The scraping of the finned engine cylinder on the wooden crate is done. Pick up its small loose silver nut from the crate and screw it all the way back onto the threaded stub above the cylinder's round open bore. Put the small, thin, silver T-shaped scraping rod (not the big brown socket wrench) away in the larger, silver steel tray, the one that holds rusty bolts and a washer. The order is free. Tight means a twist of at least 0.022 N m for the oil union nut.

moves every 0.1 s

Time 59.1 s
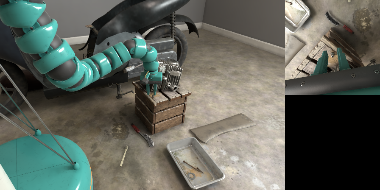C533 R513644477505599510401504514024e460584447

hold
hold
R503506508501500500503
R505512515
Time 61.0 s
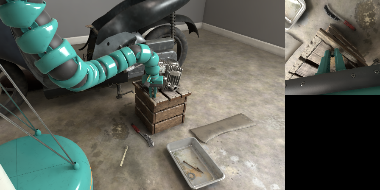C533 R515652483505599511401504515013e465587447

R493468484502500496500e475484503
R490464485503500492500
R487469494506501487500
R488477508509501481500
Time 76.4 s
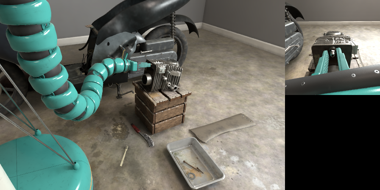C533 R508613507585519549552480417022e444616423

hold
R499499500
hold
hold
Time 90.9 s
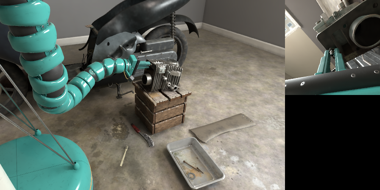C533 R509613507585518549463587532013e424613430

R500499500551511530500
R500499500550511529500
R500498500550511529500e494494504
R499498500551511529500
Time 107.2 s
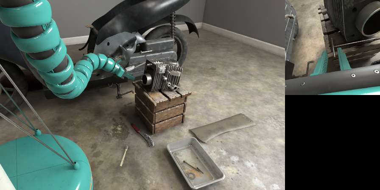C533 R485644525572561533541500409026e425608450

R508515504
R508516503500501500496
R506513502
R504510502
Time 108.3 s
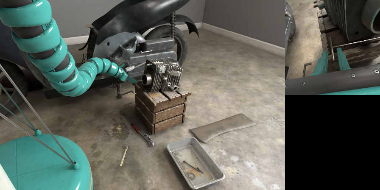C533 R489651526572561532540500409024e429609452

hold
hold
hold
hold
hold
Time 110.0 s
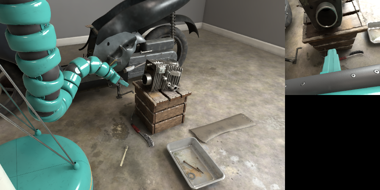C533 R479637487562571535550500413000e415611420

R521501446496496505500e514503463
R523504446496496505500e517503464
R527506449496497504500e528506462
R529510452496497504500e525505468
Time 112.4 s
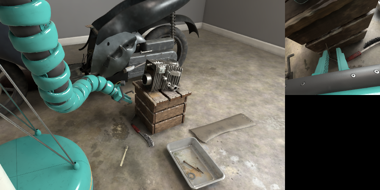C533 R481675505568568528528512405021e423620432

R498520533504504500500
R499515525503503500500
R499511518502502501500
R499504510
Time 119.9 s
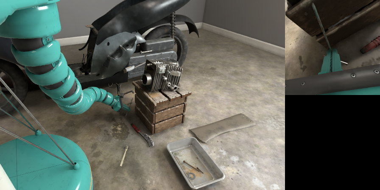C533 R477703519569567527523516404002e424639450

R500495500e500496501
R500489500
R499482500e499486499
R499476500e498479499
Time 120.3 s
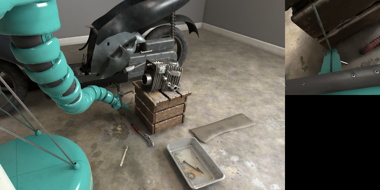C533 R477699518569567527523515404002e424636450

R500478501
Re504486503
R501498500e506491503
Re506491503
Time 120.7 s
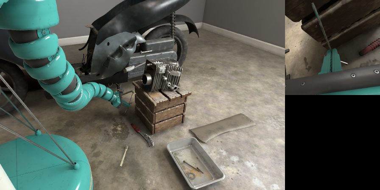C533 R477694519570567527523515404002e423633450

Re506488503
R499483509
Re506495501
R501493503
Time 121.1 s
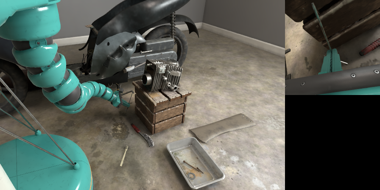C533 R477693519570566527523516404002e423629451

Re504505498
Re503504498
hold
Re502504498
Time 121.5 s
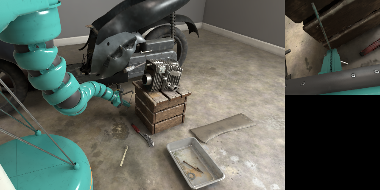C533 R477694519569567527523516404002e424629451

R499499499
R501498500
hold
R501499500
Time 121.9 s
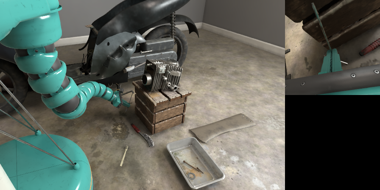C533 R477694519569567527523515404002e424629451

hold
R500499500
R500500500
Re505497501
Re507494502
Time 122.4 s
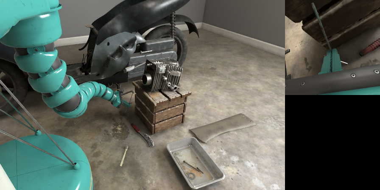C533 R477694519570566527523516404002e425629451

Re510492503
R499501499e511490503
Re512488505
Re513485507
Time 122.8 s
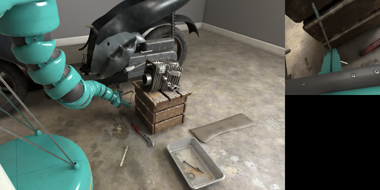C533 R477694519570566527523516404002e429624453

Re512486507
Re509486508
Re506487508
Re503487508
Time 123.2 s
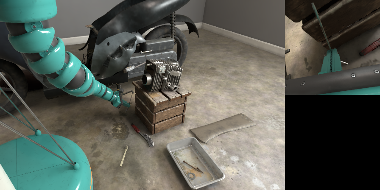C533 R477694519570566527523516404002e433619456

Re502489507
R499498499e500491506
Re500494504
hold
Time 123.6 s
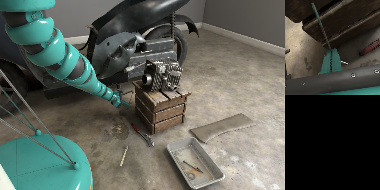C533 R477694519570567527523515404002e433615459

hold
hold
R501499499
R502497494501501502500
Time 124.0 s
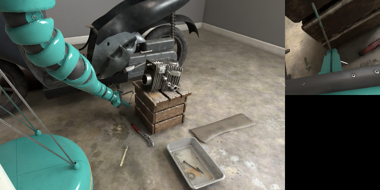C533 R477694518569567527523516404002e433615458

R502494488502502503500
R503492486503504504500
R503493485503504504500e492502480
R504491486503504504500e485501481
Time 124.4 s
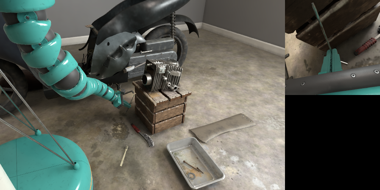C533 R479691513567570526517520404002e431617450

R503491485502504505500e478501483
R506491482502505504500e476502486
R505492483503504503500e479500488
R505493482503504503500e482497490
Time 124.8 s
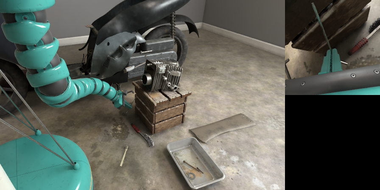C533 R481688506563574525510525404002e422617444

R504490481503505505500e484494491
R506488474504507508500e483490491
R509484468505509508500e484486491
R509483463505510510500e487484490
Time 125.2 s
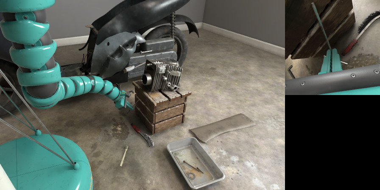C533 R484683496556579525498532405002e415612440

R510481459506511511500e492483490
R513480457507512512500e498485489
R513481456507512513500e504492487
R516481458507512513500e511501485
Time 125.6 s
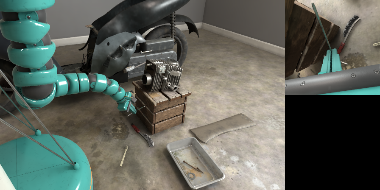C533 R490675475544586526473540412002e413605434

R520482461507512513500e519511483
R525484464508512513500e530518483
R530485467509511513500e538515486
R535488470509511513500e545507493
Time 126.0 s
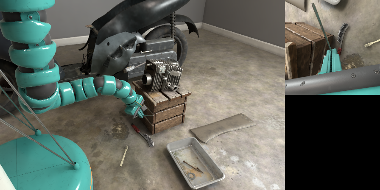C533 R501669459532590530451543424002e424610427

R540492472509510512500e550500498
R543496476509509510500
R545499479509509509500
R547502482508508508500
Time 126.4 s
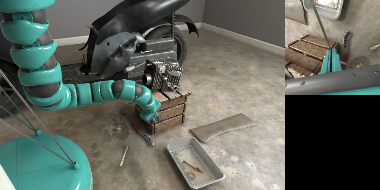C533 R517669450525590537437543436002e446611425

R548505486508507507500e558501490
R550506489508507506500
R550506491508507505500
R550507491507507504500
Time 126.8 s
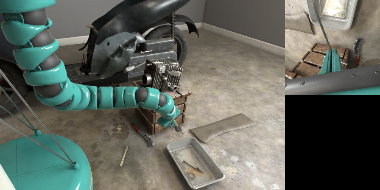C533 R541673444520587545425543449002e470612419

R549506492507507504500
R546506493507506504500
R544506493507506504500
R539505493506505503500
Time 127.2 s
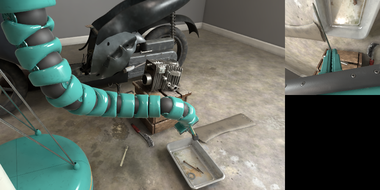C533 R558677442518585550419542459002e492613406

R530503495505504503500
R519500496504503502500
R509499498
R501499501
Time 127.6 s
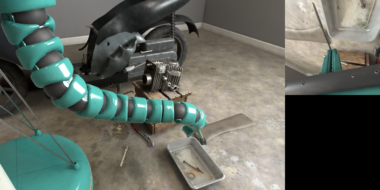C533 R567678440517582554416541464002e503611396

hold
hold
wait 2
R499499501
hold
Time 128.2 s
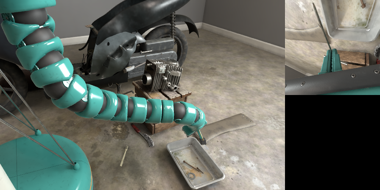C533 R567678440517582554416541464002e503611396

hold
hold
R500500500
R500505500
R500512500e501512498
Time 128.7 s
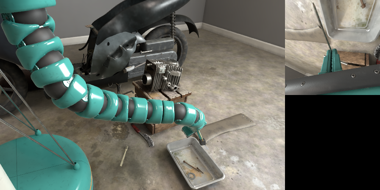C533 R567680440517583554416541464002e503611396

R500519499
R500512500e499515500
R501511500e498518502
R500518500
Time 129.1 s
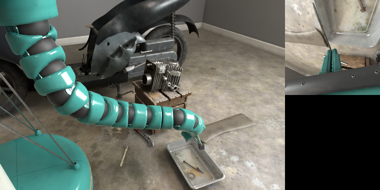C533 R567688440517583554416541464002e503618396

R500512500e500514499
R501510500e498516501
R500517500e499522501
R500523500
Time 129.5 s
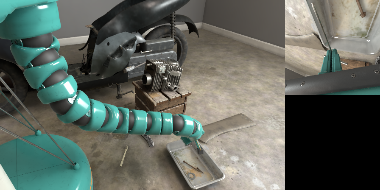C533 R567695440517583554416541464002e503625396

Re499519502
Re497509502
Re493514508
Re494514508
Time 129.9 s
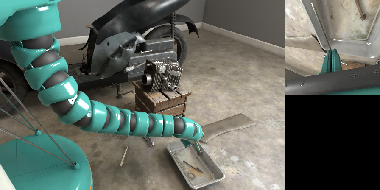C533 R567697440517582554416541464002e504627394

Re496509504
R499509500e496519504
R500518501e498524502
R500519500e499523500
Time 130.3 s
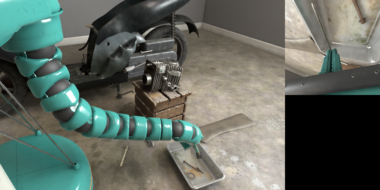C533 R567702440517582554416541464002e503633396

R500514500e498521502
R500507500
hold
hold
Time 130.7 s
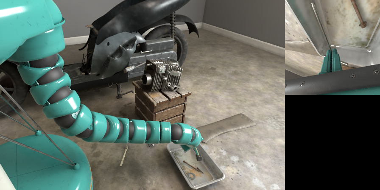C533 R567705440517582554416541464002e503638396

hold
hold
R499504500500500504500
R499510500500500508500
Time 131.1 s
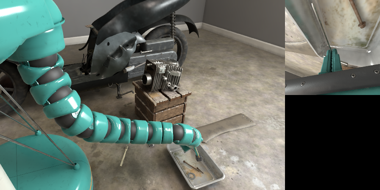C533 R567707440514583554415538464002e504638395

R499512498500500510500e530487478
R498511498500500510500e533486482
R499511498499500507500
R501512498499501504500
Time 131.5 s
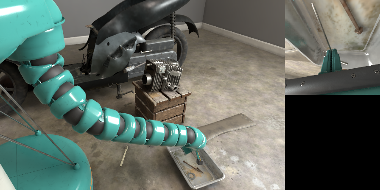C533 R566713440504584553411527464002e517632388

R500512498
R500511499500500501500
R502506499500500500500
hold
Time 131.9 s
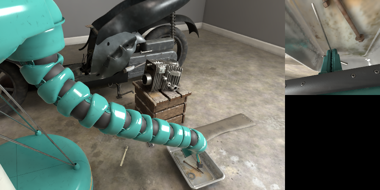C533 R567718439503585553410526465002e521632389

hold
hold
hold
hold
R499498499
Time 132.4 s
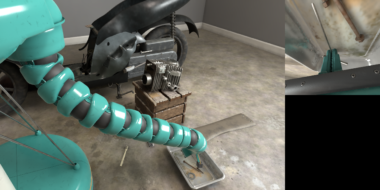C533 R566718440503585553410525464002e521632389

hold
hold
hold
R500498500500500500516
R499496500
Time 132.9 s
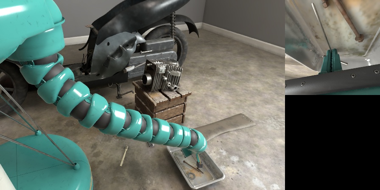C533 R566717440503585553410525464002e521632389

R499487500
R499476500500500500530
R500464500e490488495
R500456501
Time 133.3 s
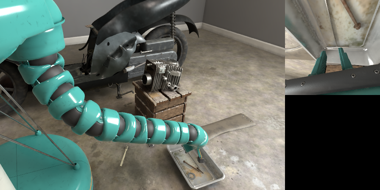C533 R566706439503585553410525464032e518629387

R499452501501499500523
R500450500
R499456501500500500513
R499466501e492493518
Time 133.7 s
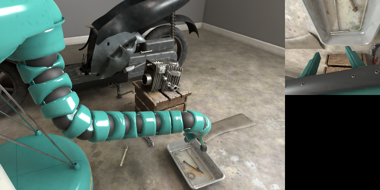C533 R566687439504585553410526465066e511623392

R498479502e498498513
R498491501e502500505
Re503499499
R499499501
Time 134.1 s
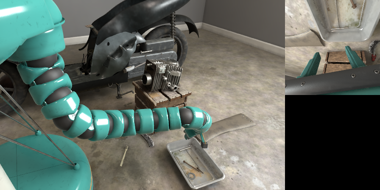C533 R566684439503585553410526464066e510622395

hold
hold
hold
R500499500
R501499500
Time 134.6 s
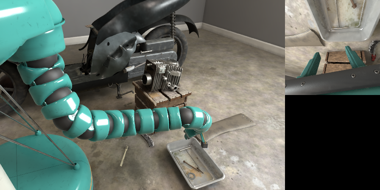C533 R566684440503585553410526464066e510622395

hold
hold
hold
hold
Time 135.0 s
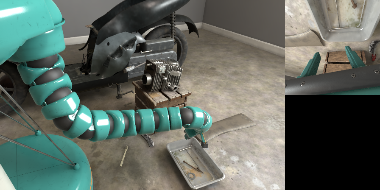C533 R566684439503585553410526464066e511622395

hold
hold
hold
hold
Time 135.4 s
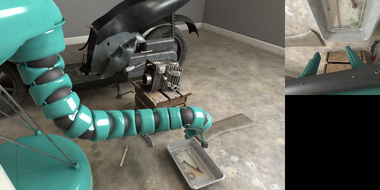C533 R566684439503585553410526464066e511622395

done
